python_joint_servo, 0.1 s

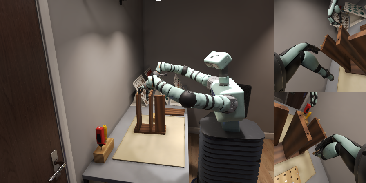R joints 99 63 -64 91 112 -79 44, 587 -142 334, 3 3 -100, 85 53 4, 0, tips 13 34 104, 20 46 105, 5 46 105. L joints 104 64 -74 88 119 -52 13, 608 103 352, 19 -21 -96, -64 71 -28, 81, tips 13 10 103, 17 -89 104, 4 -90 105. Torso joints 229. Base. Camera 357 1437 821, 21 -93 -31, -98 -21 -4
right.servo_j([1.722, 1.102, -1.108, 1.592, 1.948, -1.380, 0.771])
right.gripper.move(0.000)
right.move_thumb(0.013, 0.034, 0.104)
right.move_index(0.020, 0.046, 0.105)
right.move_middle(0.005, 0.046, 0.105)
left.servo_j([1.807, 1.120, -1.293, 1.539, 2.084, -0.901, 0.229])
left.gripper.move(0.081)
left.move_thumb(0.013, 0.010, 0.103)
left.move_index(0.017, -0.089, 0.104)
left.move_middle(0.004, -0.090, 0.105)
torso.move(0.229)
base.move(0.000, 0.000, 0.000)

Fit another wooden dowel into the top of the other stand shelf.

right.servo_j([1.802, 1.036, -1.087, 1.522, 2.020, -1.438, 0.740])
right.move_thumb(0.014, 0.037, 0.102)
right.move_index(0.020, 0.044, 0.104)
right.move_middle(0.005, 0.044, 0.104)
left.servo_j([1.805, 1.122, -1.292, 1.539, 2.087, -0.903, 0.227])
left.gripper.move(0.080)
left.move_thumb(0.013, 0.010, 0.104)
left.move_index(0.017, -0.089, 0.105)
